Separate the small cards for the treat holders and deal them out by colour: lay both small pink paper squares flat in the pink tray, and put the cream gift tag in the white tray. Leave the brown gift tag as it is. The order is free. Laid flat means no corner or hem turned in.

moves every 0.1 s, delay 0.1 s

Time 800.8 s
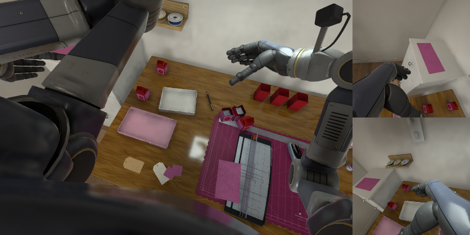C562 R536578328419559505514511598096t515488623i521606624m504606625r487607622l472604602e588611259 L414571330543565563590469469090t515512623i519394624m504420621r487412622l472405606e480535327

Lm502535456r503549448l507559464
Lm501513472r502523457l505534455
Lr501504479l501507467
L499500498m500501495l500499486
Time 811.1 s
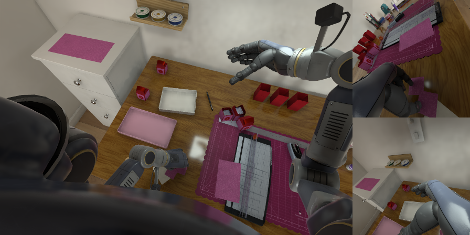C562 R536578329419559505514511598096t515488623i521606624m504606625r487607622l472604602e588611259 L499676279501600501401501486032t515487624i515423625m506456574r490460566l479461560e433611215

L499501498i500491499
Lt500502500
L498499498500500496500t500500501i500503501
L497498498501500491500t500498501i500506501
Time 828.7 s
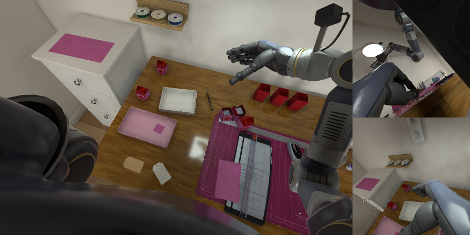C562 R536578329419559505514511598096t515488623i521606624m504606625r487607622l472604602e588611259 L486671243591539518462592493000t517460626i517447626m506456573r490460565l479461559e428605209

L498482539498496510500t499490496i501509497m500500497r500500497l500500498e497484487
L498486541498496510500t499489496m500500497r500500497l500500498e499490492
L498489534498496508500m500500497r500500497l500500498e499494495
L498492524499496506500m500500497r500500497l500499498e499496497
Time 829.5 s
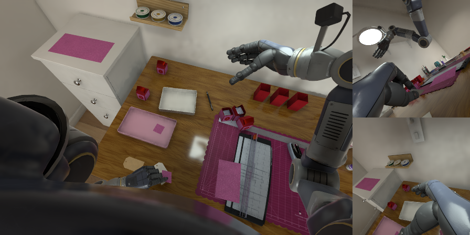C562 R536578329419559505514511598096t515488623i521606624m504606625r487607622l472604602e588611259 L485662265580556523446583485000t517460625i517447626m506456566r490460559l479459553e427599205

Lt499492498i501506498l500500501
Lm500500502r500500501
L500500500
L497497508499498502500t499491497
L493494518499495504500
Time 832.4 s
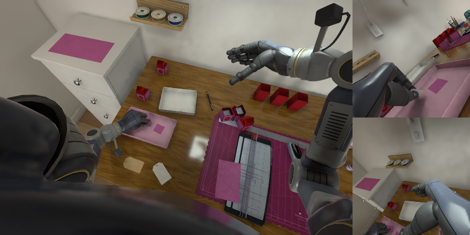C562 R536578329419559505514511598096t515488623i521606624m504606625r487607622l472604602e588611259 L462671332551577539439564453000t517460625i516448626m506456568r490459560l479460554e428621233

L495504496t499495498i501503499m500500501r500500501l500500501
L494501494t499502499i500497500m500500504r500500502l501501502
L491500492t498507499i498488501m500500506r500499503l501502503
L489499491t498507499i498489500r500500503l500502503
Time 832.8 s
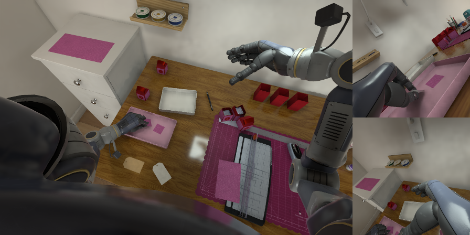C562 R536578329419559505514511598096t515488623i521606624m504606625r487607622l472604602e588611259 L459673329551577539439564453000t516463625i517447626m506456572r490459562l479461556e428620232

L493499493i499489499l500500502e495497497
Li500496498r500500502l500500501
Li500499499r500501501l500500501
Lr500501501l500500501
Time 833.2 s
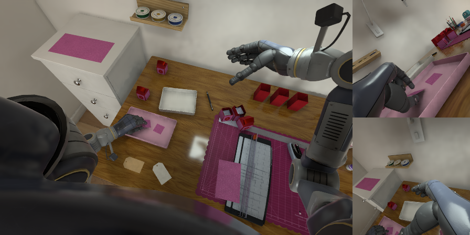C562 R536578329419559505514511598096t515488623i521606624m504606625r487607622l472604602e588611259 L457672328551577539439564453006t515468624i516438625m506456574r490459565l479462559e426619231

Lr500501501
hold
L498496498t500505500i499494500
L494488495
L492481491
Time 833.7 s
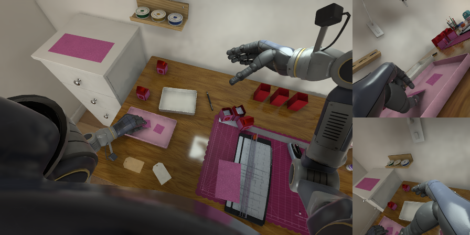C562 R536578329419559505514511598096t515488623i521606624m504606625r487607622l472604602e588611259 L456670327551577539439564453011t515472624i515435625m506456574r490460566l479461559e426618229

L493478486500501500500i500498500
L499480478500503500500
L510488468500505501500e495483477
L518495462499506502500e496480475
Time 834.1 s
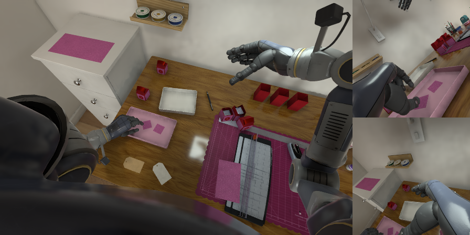C562 R536578329419559505514511598096t515488623i521606624m504606625r487607622l472604602e588611259 L456662318552578536436563456013t515473624i515433625m506456574r490460566l479461559e424612221

L522497459499507501500e499481476
L523498458499508501500
L523498459499508502500
L522499460499507502500
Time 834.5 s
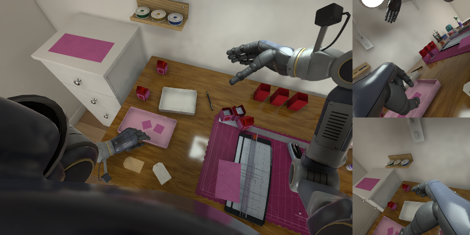C562 R536578329419559505514511598096t515488623i521606624m504606625r487607622l472604602e588611259 L466662299553580529430560462014t515473624i515433625m506456574r490460566l479461559e424603210

L521501460499507501500e501480482
L521504461499507501500e500482485
L520507464499506501500e503485487
L517508468499505501500
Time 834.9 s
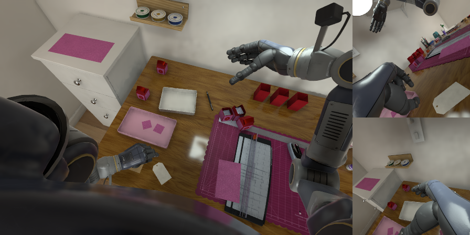C562 R536578329419559505514511598096t515488623i521606624m504606625r487607622l472604602e588611259 L475663282553581523425558468014t515473624i515433625m506456574r490460566l479461559e426595203

L514509473499504501500
L510507481
L504503490
hold
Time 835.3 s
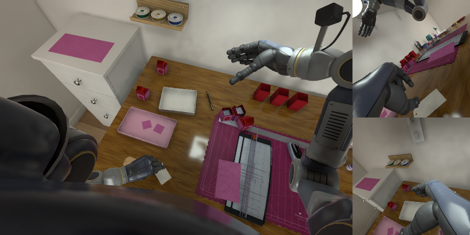C562 R536578329419559505514511598096t515488623i521606624m504606625r487607622l472604602e588611259 L480666274553582521424557470014t515473624i515433625m506456574r490460566l479461559e428592200

hold
hold
L500500500500501500500t503499500i500496501m500500501
Lt525490499i500481500m499499513r500501504l500500501
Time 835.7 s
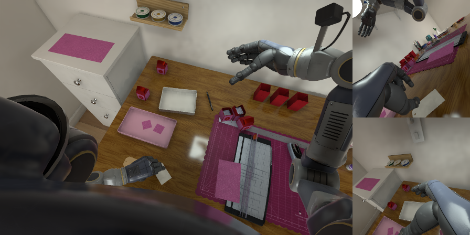C562 R536578329419559505514511598096t515488623i521606624m504606625r487607622l472604602e588611259 L480666274554582520423557471014t515473624i515432625m506456574r490460566l479461559e427593200

Lt546469487i502452493m497477542r499496529l500501511
Lt548451471i507436478m495427547r495458553l493481539
Lt525441457i510445473m497397516r490405534l483440540
Lt498449460i509472481m501417489r492402503l478419514
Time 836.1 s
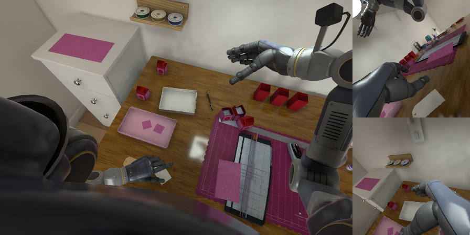C562 R536578329419559505514511598096t515488623i521606624m504606625r487607622l472604602e588611259 L480666274554582520423557471033t569428599i521369609m502391626r484421620l474444598e427593200

Li505491492m503460480r498435479l486434488
Lt494488490m502489491r502487491l497478490
Lt496503503i495518515m500513509r502506505l501497497
Lt494519512i491550527m499564518r502541519l502516510
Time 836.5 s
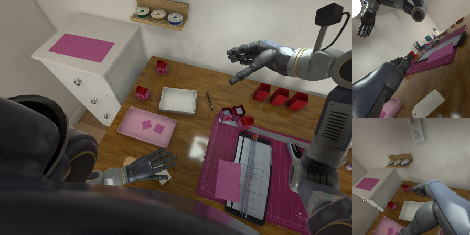C562 R536578329419559505514511598096t515488623i521606624m504606625r487607622l472604602e588611259 L480666274554582520423557471026t560399576i525363604m504353608r483364605l460385592e427593200

Lt483534513i492579524m501598489r505583500l510555508
Lt472544504i496570510m502585461r506587465l516574482
Lt471541496m504543455r506557449l513558462
Lt480525494i500516497m502510477r502518463l510525463
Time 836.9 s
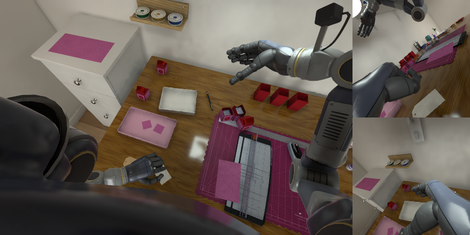C562 R536578329419559505514511598096t515488623i521606624m504606625r487607622l472604602e588611259 L480666274554582520423557471000t533442586i517446626m506455585r489458583l474458580e427593200

Lt489513497i500504499m500502493l504504483
Lt494503496i500503499m500500494r500500494l502500494
L499504499t497502498l500499496
L500513500l500499497
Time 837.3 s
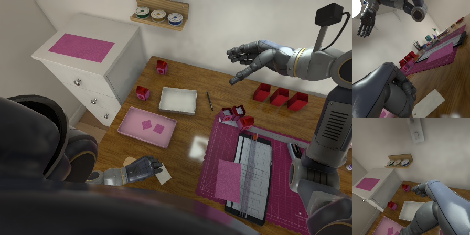C562 R536578329419559505514511598096t515488623i521606624m504606625r487607622l472604602e588611259 L480667274553582520423557471000t522455582i517451625m506456575r490460567l478461561e427593200

L500520500t499501498i500501500
L500521500
L500518499e500510507
L500512499
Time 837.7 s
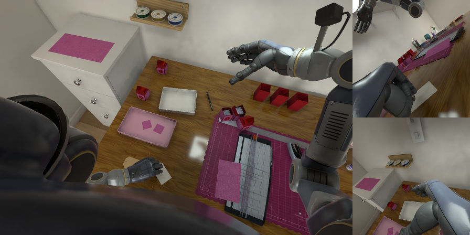C562 R536578329419559505514511598096t515488623i521606624m504606625r487607622l472604602e588611259 L480676274554582520423557471000t521456580i517453624m506456574r490460566l478461560e428598204

L498507496
L496503490500502500500
L493502481500505499500
L490502473500507499500
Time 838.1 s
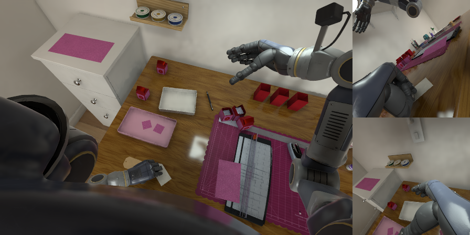C562 R536578329419559505514511598096t515488623i521606624m504606625r487607622l472604602e588611259 L478677270555581519423558474000t521456580i517451625m506456574r490460566l478461560e428598204

L488502469500507499500
L488502467500507499500e490489497
L489501471500507499500i500502499
L491501477500506499500i501503499
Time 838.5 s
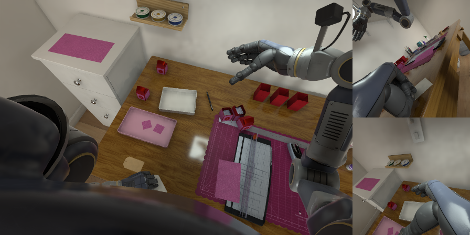C562 R536578329419559505514511598096t515488623i521606624m504606625r487607622l472604602e588611259 L474677258558580513422560482000t521456580i517451625m506456574r490460566l478461560e424594202

L495501486500504500500
L498501493
hold
L499502498i499499500
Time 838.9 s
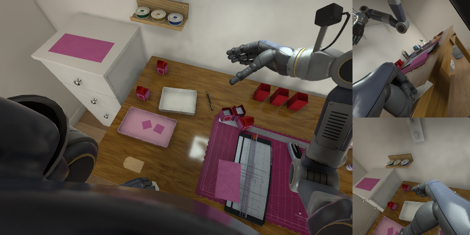C562 R536578329419559505514511598096t515488623i521606624m504606625r487607622l472604602e588611259 L473677254559580512422560485000t521456580i518453624m506456574r490460566l478461560e424593202

hold
L499499498
L499492498
L499489498500500498500
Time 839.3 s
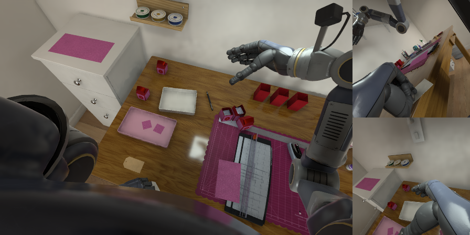C562 R536578329419559505514511598096t515488623i521606624m504606625r487607622l472604602e588611259 L472676254559580511421560485000t521456580i517454624m506456574r490460566l478461560e423592201

L497493496501500494500
L494498493502500490500
L491499491503500486500i500498501
L490500490503500484500
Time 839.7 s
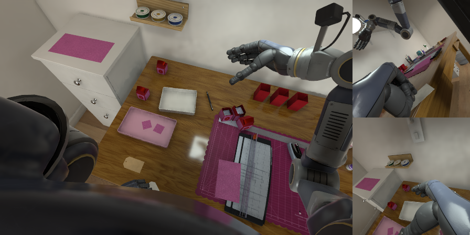C562 R536578329419559505514511598096t515488623i521606624m504606625r487607622l472604602e588611259 L470673251570570513431571486000t521456580i518454624m506456574r490460566l478461560e423595204

L490502489503500483500
L490503489504500483500
L491505489504500483500
L492506490503501485500
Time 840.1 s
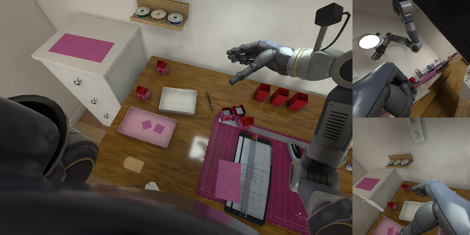C562 R536578329419559505514511598096t515488623i521606624m504606625r487607622l472604602e588611259 L467674247586549517452587491000t521456580i518452625m506456574r490460566l478461560e422604212

L494506493502501488500
L496504495501500492500
Le497504508
hold
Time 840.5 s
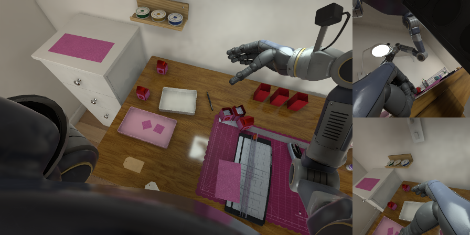C562 R536578329419559505514511598096t515488623i521606624m504606625r487607622l472604602e588611259 L465675245591537518464593492000t521456580i518452625m506456574r490460566l478461560e422610220

hold
hold
Lt500500502i499498501
Lt499500514i498485504
Lt497515536i497470504
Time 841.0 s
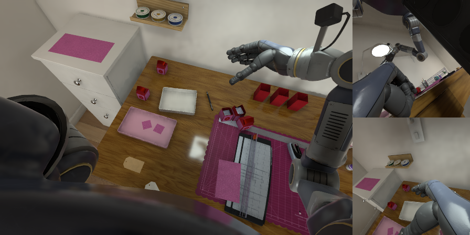C562 R536578329419559505514511598096t515488623i521606624m504606625r487607622l472604602e588611259 L465675245591538518463593493000t521456584i517450625m506456574r490460566l478461560e421610220

Lt495543541i498451500l501500500
Lt495553528
Lt497542509i500468495
Lt499519500
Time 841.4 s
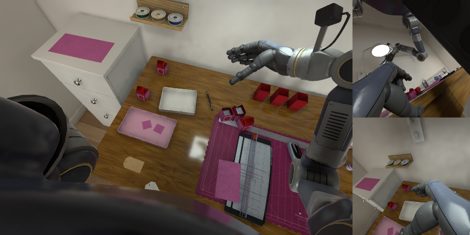C562 R536578329419559505514511598096t515488623i521606624m504606625r487607622l472604602e588611259 L465675245591538518463593493059t515505625i515405627m506456574r490460566l478461560e421610220

Lt500506499
Lt500503499
Lt500497501i500503501
L504503500t500489501i500512502
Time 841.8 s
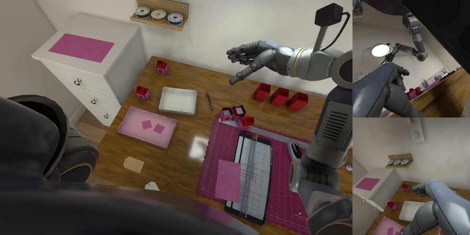C562 R536578329419559505514511598096t515488623i521606624m504606625r487607622l472604602e588611259 L465675245591538518463593493070t515511623i515395624m506456574r490460566l478461560e421610220

L508507500t500485501
L511507500i500512500
L512505501t500491499i500509499
L513503501t500489500i500510500
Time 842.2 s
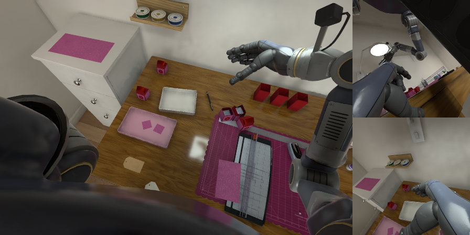C562 R536578329419559505514511598096t515488623i521606624m504606625r487607622l472604602e588611259 L469678245591537518463593493046t515495625i515411625m506456574r490460566l478461560e424612221

L513501501t500487500i500512500
L508499500t500488500i500512500
Lt500490500i500511500
L500500499t500492500i500511500
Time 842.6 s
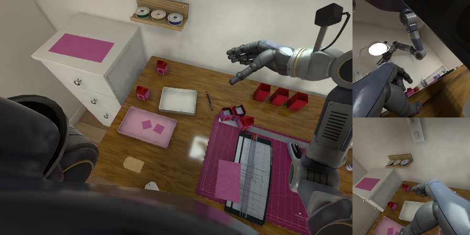C562 R536578329419559505514511598096t515488623i521606624m504606625r487607622l472604602e588611259 L473678246591538518463593493025t515481625i515425625m506456574r490460566l478461560e425613220

Lt500498500i500505500
Lt500497500i500506500
Lt500496500i500506500
hold
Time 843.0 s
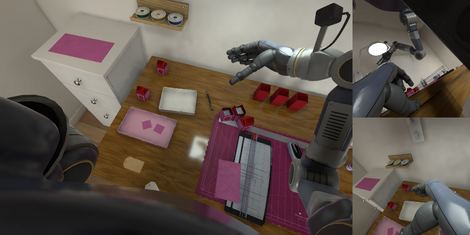C562 R536578329419559505514511598096t515488623i521606624m504606625r487607622l472604602e588611259 L473678246591538518463593493017t515476625i515433626m506457574r490460566l478461560e425613220

Lt500495500i500506500
Lt500495500i501506500
Lt500495500i501506500
Lt500495500i501507500
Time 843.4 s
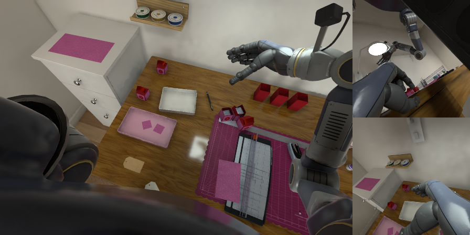C562 R536578329419559505514511598096t515488623i521606624m504606625r487607622l472604602e588611259 L473678246591538518463593493007t515470625i516440626m506456574r490460566l478461560e425613220

Lt500495500i501506500
Lt500495500i501507500
Lt499495499i500506499
Lt500494499i500504499
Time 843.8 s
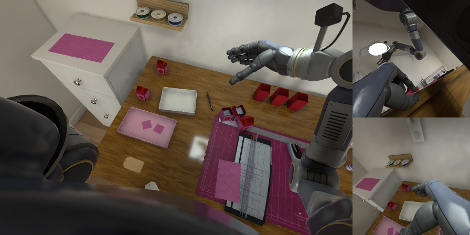C562 R536578329419559505514511598096t515488623i521606624m504606625r487607622l472604602e588611259 L473678246591538518463593493000t515465625i517448626m506456574r490460566l478461560e425613220

Lt500495500
L500499499t500499500
L500498499t500496498i501507497m500500499r500500498l501500499
L500496499t500491496i502512495m500500497r500500497l501500497
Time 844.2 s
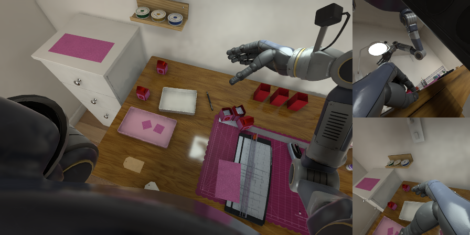C562 R536578329419559505514511598096t515488623i521606624m504606625r487607622l472604602e588611259 L473678246591538518463593492000t515463624i517449625m506456574r490460566l478461560e425612220

L500495500t500493497i501509497
L500489500t501495499i501504499m500500497r500500497l501500497
L500480502m500500497r500500497l501500497
L504477513500499503500t501494498i501505498m500500497e496481480
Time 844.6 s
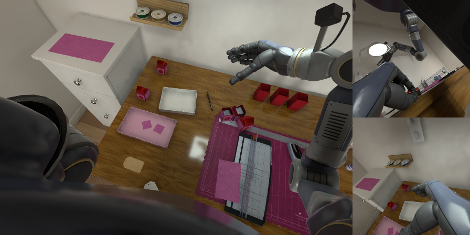C562 R536578329419559505514511598096t515488623i521606624m504606625r487607622l472604602e588611259 L473672246591538518463593493000t515462624i517450625m506456570r490460562l479461556e425608215

L508478527499497507500m500500497r500500497l500500498e498480481
L511481537498496509500t500495498m500500497l500499498e502484484
L511485541497495510500t500494498i501507497m500500497r500499498e504490488
L509488535498496509500t500492498i501508497m500500497r500499498l500499498e503494492
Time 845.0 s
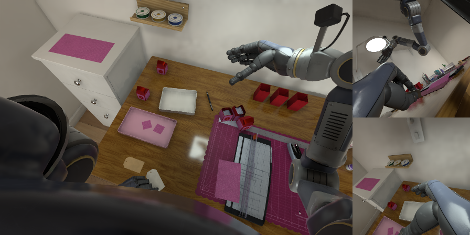C562 R536578329419559505514511598096t515488623i521606624m504606625r487607622l472604602e588611259 L477665261584550521452587488000t515462624i517451625m506456566r490460559l479460553e425602208

L507491526499497507500t501491497i501509496m500500497r500499498e503496496
L504496514499497504500i501508497m500499498l500499498e502498498
Lt501494498i501507498m500499498r500499498
Lt501496499i501504499m500499499
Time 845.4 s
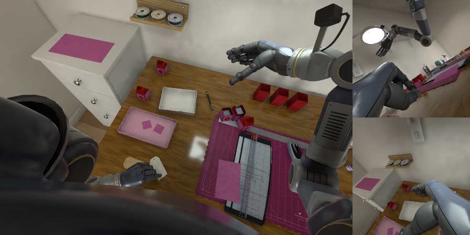C562 R536578329419559505514511598096t515488623i521606624m504606625r487607622l472604602e588611259 L479663269580556522446583485000t515461624i517450625m506455563r490459557l478459551e425601207

Lt501497499i501505498m500500501r499498500
L500499500t501496499r499499501l500500501
L503497508500497501500i500503499
L507494519499493504500t501493498
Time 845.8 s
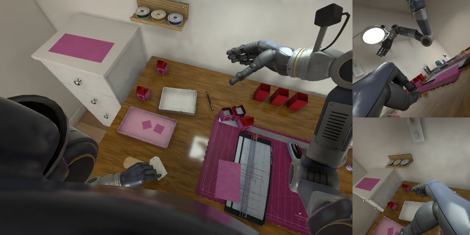C562 R536578329419559505514511598096t515488623i521606624m504606625r487607622l472604602e588611259 L480662270579556524446583483000t515464624i517453624m506455564r490458557l478459552e426600206

L513490531498489506500
L517488541497487507500t501492498m500500501e514500494
L518490546497487507500t501492497i501505498e511505500
L518492548498487506500t501491497i501507497m500500499r500500499e510510505
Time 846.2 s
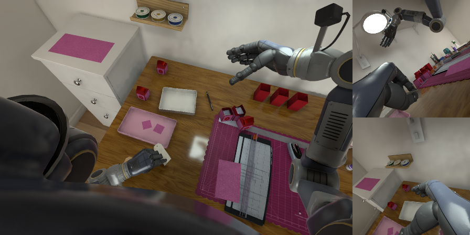C562 R536578329419559505514511598096t515488623i521606624m504606625r487607622l472604602e588611259 L486658288568565534442576470000t515462624i517451625m506455565r490458558l478459552e431601205

L517494549498489504500t502490496i502509496l500500499e508517512
L517497549498491504500t502487496e505522519
L518498549498492504500t502485495i501508497m500500499r500499499l500499499e503524524
L518499549498493503500e503525528
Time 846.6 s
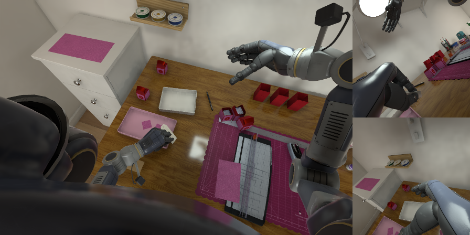C562 R536578329419559505514511598096t515488623i521606624m504606625r487607622l472604602e588611259 L494657310558570541443571459000t515463624i518453624m506455564r490458557l478459551e434610213

L518499549498493503500e503525532
L518499549498492503500t503486495i502509496e503524535
L518500549498492503500
L519500549498493504500
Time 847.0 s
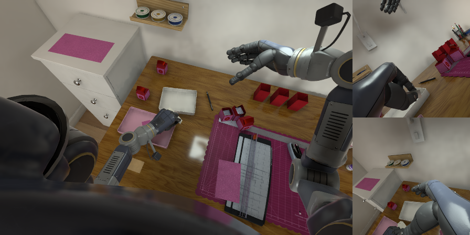C562 R536578329419559505514511598096t515488623i521606624m504606625r487607622l472604602e588611259 L502657332550574544445567450000t515461623i518451625m506455563r490457556l478458551e436621228

L518499549498493504500t502488496i501512495
L518499549498492503500
L517505547498493502500
L516512542498495502500
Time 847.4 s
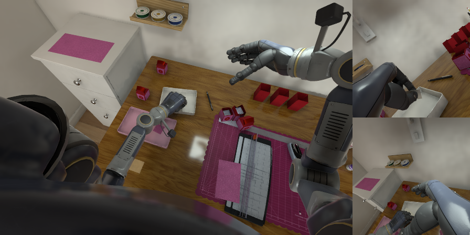C562 R536578328419559505514511598096t515488623i521606624m504606625r487607622l472604602e588611259 L509658354542578546448563442000t515461623i517451625m506455563r490457556l478458551e444628246

L513517533
L509518523
L504512512
Lt503490497i502510496r500500499
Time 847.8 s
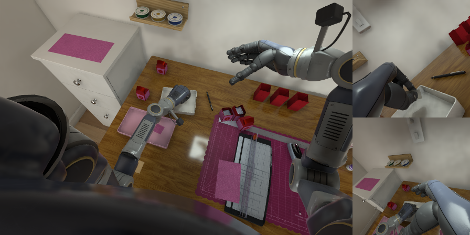C562 R536578328419559505514511598096t515488623i521606624m504606625r487607622l472604602e588611259 L513664365540579546448562440000t515461624i517451625m506455563r490457556l478458551e450630256

L500500499t503495498i501506498
Lt503496499i501504499r500501500
Lt502496499m500500501r500500501l501501501
hold
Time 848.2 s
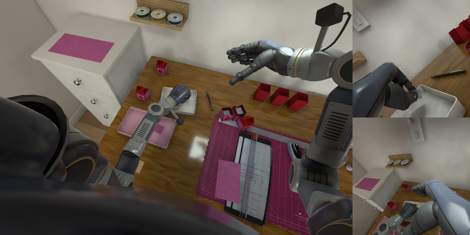C562 R536578328419559505514511598096t515488623i521606624m504606625r487607622l472604602e588611259 L514665365540579547448562440000t516462624i517451625m506455563r490457556l478458551e450630256

L500502499m500500502r500500501
L499508499
L498511498
L496510496
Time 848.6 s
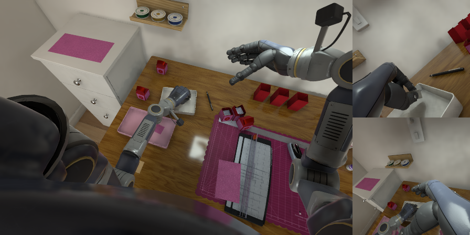C562 R536578328419559505514511598096t515488623i521606624m504606625r487607622l472604602e588611259 L513668365540579546448562440000t516462624i517451625m506455565r490458557l478459552e450630257

L494509493t501497499i500502499
L492510491t500499500i500501500
L492509490t500501500i500499500
L494505492t500502500i499497501
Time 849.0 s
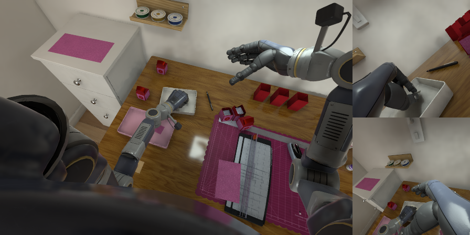C562 R536578328419559505514511598096t515488623i521606624m504606625r487607622l472604602e588611259 L510672362540579547448562440000t515465625i517451625m506455565r490458557l478459552e449630254

L496502495t500502499i499495501
L497501497t501505500i499489501m500500501r500501501l500500501
Lt500507500i498485500m500501505r500500503
L500499499m500501507r500500504l501502505
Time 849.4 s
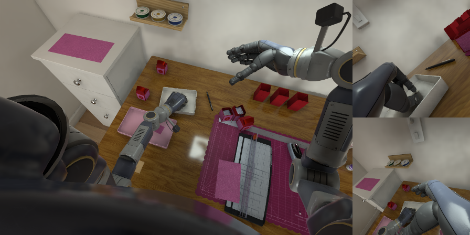C562 R536578328419559505514511598096t515488623i521606624m504606625r487607622l472604602e588611259 L509673361540579547448562440005t516470624i516443626m506456567r490458558l478459553e448630253

Lt499500500i499494500r500501503l501502505
L500499499t500496500i499500500m500501503r500501502l500501502
Lt500501500i500497500m500500502r500500502l500500502
L497492496t500503500m500500502r500500502l500500502
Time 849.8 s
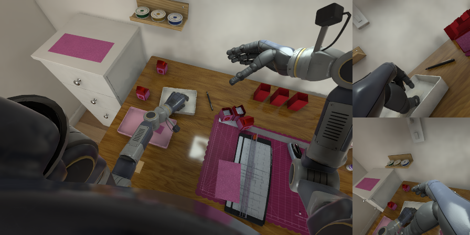C562 R536578328419559505514511598096t515488623i521606624m504606625r487607622l472604602e588611259 L509672361540579547448562440008t515470624i515437626m506457573r490459562l478461556e448630253

L494484492t500502500i500498500
L491478489t500508500i500492500r500500502l500500502
L488474487t500516500i500484500r500500502
L485470482t500523500i500477500
